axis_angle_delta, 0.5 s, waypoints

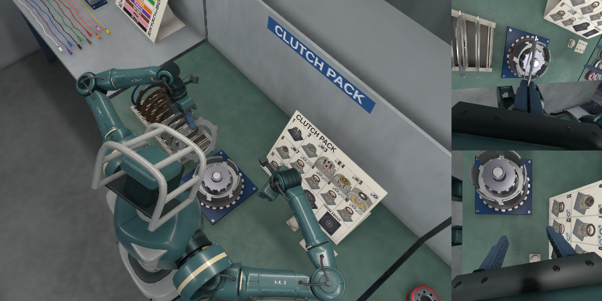R 394 -66 1072, 3 38 -92, 95 28 15, 72. L 298 255 1137, 3 -47 -88, 6 -88 47, 2. Base. Camera -36 -442 2328, 27 40 -88, 82 -58 -1

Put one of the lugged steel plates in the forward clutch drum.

right position: -4.9 12.0 2.7; rotation: 0.83 -0.14 0.53 14.3
left position: -0.7 -2.0 1.4; rotation: -1.00 -0.06 0.01 16.4; gripper: 0.0
base: 0.0 0.0 0.0
